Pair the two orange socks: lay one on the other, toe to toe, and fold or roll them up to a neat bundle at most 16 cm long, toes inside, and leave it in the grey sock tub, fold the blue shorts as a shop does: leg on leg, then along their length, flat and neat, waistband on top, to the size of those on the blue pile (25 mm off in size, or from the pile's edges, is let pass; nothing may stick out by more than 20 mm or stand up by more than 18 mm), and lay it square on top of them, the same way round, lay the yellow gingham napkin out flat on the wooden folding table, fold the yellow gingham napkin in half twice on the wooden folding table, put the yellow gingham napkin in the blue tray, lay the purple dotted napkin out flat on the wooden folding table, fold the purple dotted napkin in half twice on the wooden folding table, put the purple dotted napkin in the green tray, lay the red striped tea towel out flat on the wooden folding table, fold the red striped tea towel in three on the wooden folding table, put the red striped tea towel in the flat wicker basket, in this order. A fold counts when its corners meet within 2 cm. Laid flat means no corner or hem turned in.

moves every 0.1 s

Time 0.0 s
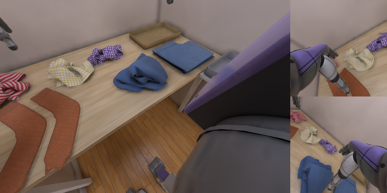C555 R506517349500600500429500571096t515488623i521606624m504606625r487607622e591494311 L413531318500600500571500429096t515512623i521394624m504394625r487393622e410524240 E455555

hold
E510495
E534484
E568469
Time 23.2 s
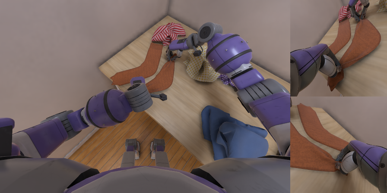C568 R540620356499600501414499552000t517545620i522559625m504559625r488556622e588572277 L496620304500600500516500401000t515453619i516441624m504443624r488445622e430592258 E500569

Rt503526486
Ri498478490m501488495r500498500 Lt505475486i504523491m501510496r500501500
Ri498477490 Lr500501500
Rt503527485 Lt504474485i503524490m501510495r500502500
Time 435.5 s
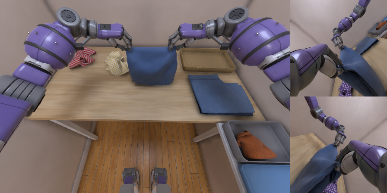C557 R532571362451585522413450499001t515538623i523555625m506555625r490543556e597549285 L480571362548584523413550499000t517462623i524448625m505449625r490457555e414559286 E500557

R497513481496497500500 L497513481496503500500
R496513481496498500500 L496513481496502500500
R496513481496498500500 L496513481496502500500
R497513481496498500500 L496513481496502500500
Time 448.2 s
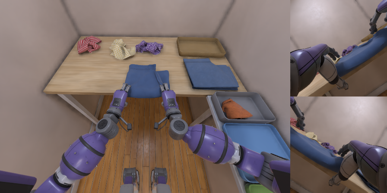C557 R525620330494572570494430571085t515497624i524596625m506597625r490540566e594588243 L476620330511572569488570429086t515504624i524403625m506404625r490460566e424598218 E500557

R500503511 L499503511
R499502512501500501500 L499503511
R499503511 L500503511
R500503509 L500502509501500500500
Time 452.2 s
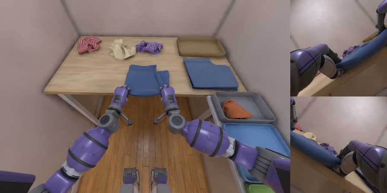C557 R525621336494570571494428570005t517535624i523556626m504556626r490543556e592588246 L475621336512569571489572432004t516464623i524444626m507445625r490457556e428600221 E500557

Rm501487493
hold
Ri498485494
hold
Rt501524490
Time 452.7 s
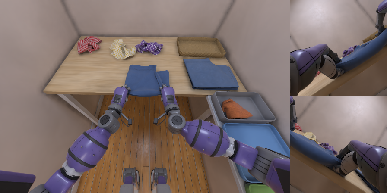C557 R525621336494570571495428570005t518535624i524555626m508556626r490543556e592588246 L475621336512569571489572432004t516464623i524444626m507445625r490457556e428600221 E500557

hold
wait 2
R500496500 L500496501
R500492501 L500492502499500500500
R500487502499500500500 L500487502498500500500
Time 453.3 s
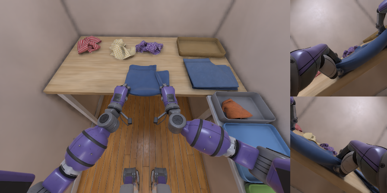C557 R525619337494570571495429570005t518535624i524555626m508555626r490543556e593588246 L475619337512570570489571431004t516464623i524445626m507445625r490457556e426599223 E500557

R500483503498500500500 L500483502498500500500m498513494
R500480504497500500500 L500480504498500500500
R500477506497500500500 L499478506497500500500t502477491
R500474510497500500500 L500475509496500500500e481490527
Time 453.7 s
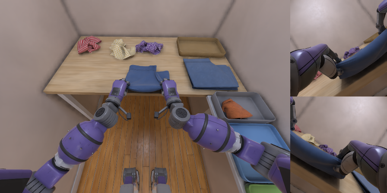C557 R525610339494573568495432573005t518535624i524555626m508555626r490543556e594586249 L475610338512573568489569428004t516464623i524445626m504446625r490457556e420597229 E500557

R500472513497500500500 L500472512496500500500
R500471514496500500500e504488520 L499470514496500500500
R500469515495500500500m498486493 L499469515496501500500
R500469515495500500500 L500470516495501500500
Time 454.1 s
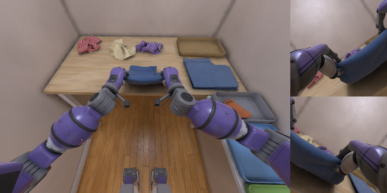C557 R525597345494577563495436577005t518535624i524555626m509555626r490543556e596581257 L475598344512577563489564424004t516464624i524445626m504446625r490457556e413592242 E500557

R500469515496500500500 L500469516495500500500
R500469516496500500500t500525490 L500469516496500500500
R500470517496500500500e498485524 L500470516496500500500
R500471518496500500500i496485494e497483525 L499470518496500500500
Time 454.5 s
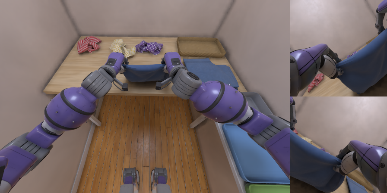C557 R525584352494581559495441581005t518535624i524555626m509555626r490543556e595576266 L475585351512581558489559420004t516464624i524445626m504446625r490457556e412586255 E500557

R500471520496500500500 L500471520496500500500
R500472521497500500500 L500472521497500500500
R500473522497500500500 L500473522497500500500
R500473522497500500500 L499474522497500500500e505481528
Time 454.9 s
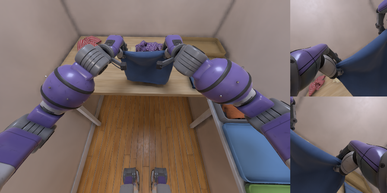C557 R524573361494584554495445584005t518534624i523554626m509555626r490543556e592570276 L475573360512584554488555417004t516464624i524445626m504446625r490457556e414580268 E500557

R500473522496500500500 L500474521496500500500e505480527
R500473521496500500500 L500473521496500500500e507480526
R500472521497500500500 L500471520497500500500e509480525
R500472518497500500500 L500471518497500500500e508480523
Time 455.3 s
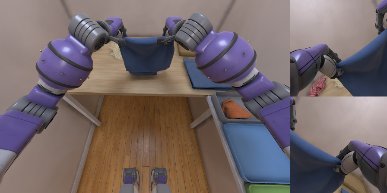C557 R524562370494587549494450587005t518534624i523554626m509554626r490543556e588562285 L475562369512586549488550414004t516464624i524445626m504446625r490457556e417571279 E500557

R500470517497500500500 L500470517497500500500e509478522
R500469515497500500500 L500469515496500500500e509477521
R500469514497500500500 L500469514496500500500e509477520
R500476511497500500500 L499476511t502476490e507481515
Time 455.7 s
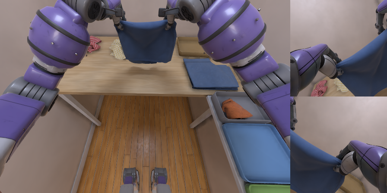C557 R524549376494589545494455589005t518534624i523554626m509554625r490543556e584553292 L475550375512589544488545412004t516465624i524445626m504446625r490457556e421562289 E500557

R500481508498500500500 L499482508499500500500
R501489504499500500500 L499489504
hold
hold
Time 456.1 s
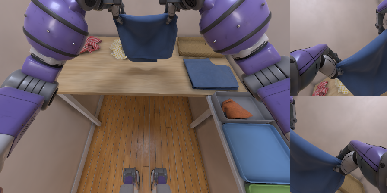C557 R524546378494590544494456590005t518534624i523554626m509554625r490543556e582549295 L475546377512589543488544411004t516465624i524445626m504447625r490457556e423558291 E500557

L500500500
L500500500
hold
hold
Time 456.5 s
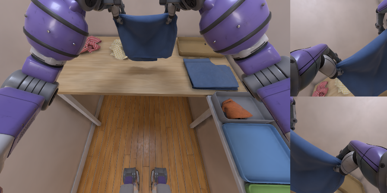C557 R524546378494590544494456590005t518534624i523554626m509554625r490543556e582550294 L475546377512589543488545411004t516465624i524445626m504447625r490457556e423558291 E500557

hold
hold
hold
hold
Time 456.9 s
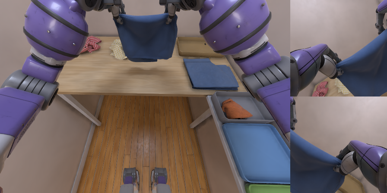C557 R524546378494590544494456590005t518534624i523554626m509554625r490543556e582550294 L475546377512589543488545411004t516465624i524445626m504447625r490457556e423558291 E500557

hold
hold
hold
hold
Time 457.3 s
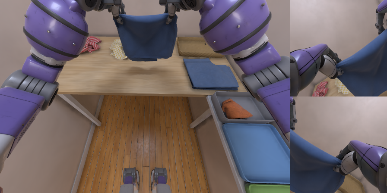C557 R524546378494590544494456590005t518534624i523554626m509554625r490543556e582550294 L475546377512589543488545411004t516465624i524445626m504447625r490457556e423558291 E500557

hold
hold
hold
hold
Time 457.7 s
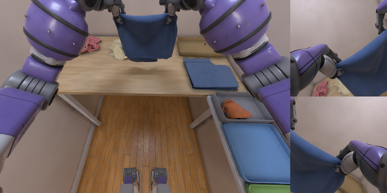C557 R524546378494590544494456590005t518534624i523554626m509554625r490543556e582550294 L475546377512589543488545411004t516465624i524445626m504447625r490457556e423558291 E500557

hold
hold
hold
hold
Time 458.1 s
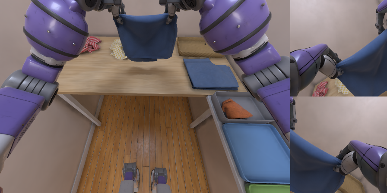C557 R524546378494590544494456590005t518534624i523554626m509554625r490543556e582550294 L475546377512589543488545411004t516465624i524445626m504447625r490457556e423558291 E500557

hold
hold
B502500499
B510499491
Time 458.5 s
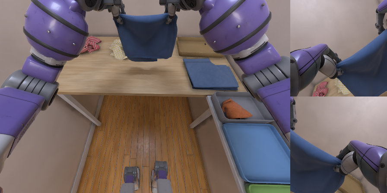C557 R524546378494590544494456590005t518534624i523554626m509554625r490543556e582550295 L475546377512589543488545411004t516465624i524445626m504447625r490457556e422558291 E500557

B524496478
L501501503499500500500 B538493464
B549491454
B556490447
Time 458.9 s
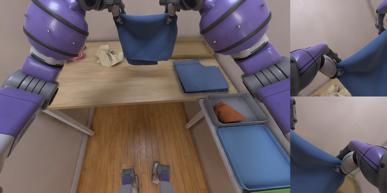C557 R524546378494590544494456590005t517534624i523554626m509554625r490543556e580550293 L475546377512590543488544411004t516465624i524445626m504447625r490457556e421558287 E500557

B556490447
B550490452
B540492462
B525495476
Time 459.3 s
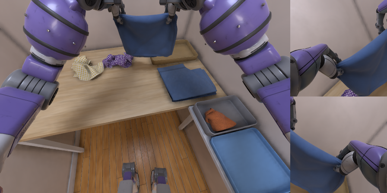C557 R524546377494590543494456590005t517534624i523554626m509554625r490543556e580549293 L475546377512590542488544411004t516465624i524445626m504447625r490457556e421558288 E500557

B511498489
hold
hold
hold
